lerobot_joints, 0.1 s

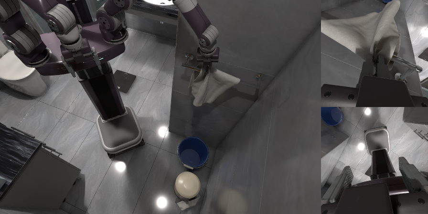R joints -42 8 -5 124 0 53 42, 287 15 1371, 0 0 -100, 0 -100 0, 94. L joints 42 39 6 90 -24 40 -58, 379 557 1248, -8 28 -96, -57 -80 -19, 10. Torso joints 995. Camera 878 92 1950, -46 19 -87, 39 92 0
{"right_j1.pos": -41.9, "right_j2.pos": 8.3, "right_j3.pos": -5.0, "right_j4.pos": 124.1, "right_j5.pos": 0.0, "right_j6.pos": 52.6, "right_j7.pos": 41.9, "right_grip.pos": 100, "left_j1.pos": 42.1, "left_j2.pos": 39.0, "left_j3.pos": 5.8, "left_j4.pos": 90.1, "left_j5.pos": -24.3, "left_j6.pos": 40.0, "left_j7.pos": -58.3, "left_grip.pos": 10, "t1.pos": 995.0}

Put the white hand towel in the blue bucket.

{"right_j1.pos": -42.0, "right_j2.pos": 8.5, "right_j3.pos": -5.0, "right_j4.pos": 123.8, "right_j5.pos": -0.1, "right_j6.pos": 52.6, "right_j7.pos": 42.0, "right_grip.pos": 100, "left_j1.pos": 41.5, "left_j2.pos": 35.6, "left_j3.pos": 5.4, "left_j4.pos": 91.4, "left_j5.pos": -20.2, "left_j6.pos": 39.2, "left_j7.pos": -53.2, "left_grip.pos": 5, "t1.pos": 995.0}
